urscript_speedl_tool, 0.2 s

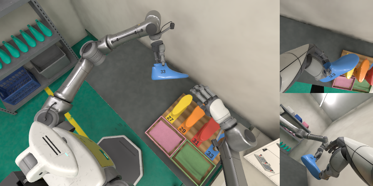R 212 649 255, -39 57 72, -36 -82 45, 78, tips 11 4 134, 25 98 136, 6 99 136, -11 99 131. L 79 710 488, 16 50 -85, -4 -86 -51, 22, tips 16 -33 134, 24 -70 135, 7 -72 135, -11 -70 130. Base. Camera 978, -7 91 40, 100 7 0

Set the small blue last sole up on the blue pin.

speedl(in_tool([0.009, 0.046, 0.036, -0.22, -0.01, 0.07]), a=5) # right
rq_move(62) # right
set_thumb([0.000, 0.000, 0.000]) # right
set_index([0.000, 0.000, 0.000]) # right
set_middle([0.000, 0.000, 0.000]) # right
set_ring([0.000, 0.000, 0.000]) # right
speedl(in_tool([0.002, 0.040, 0.010, -0.56, 0.31, -0.08]), a=5) # left
rq_move(237) # left
set_thumb([0.000, 0.000, 0.000]) # left
set_index([0.000, 0.000, 0.000]) # left
set_middle([0.000, 0.000, 0.000]) # left
set_ring([0.000, 0.000, 0.000]) # left
set_base([0.000, 0.000, 0.00])
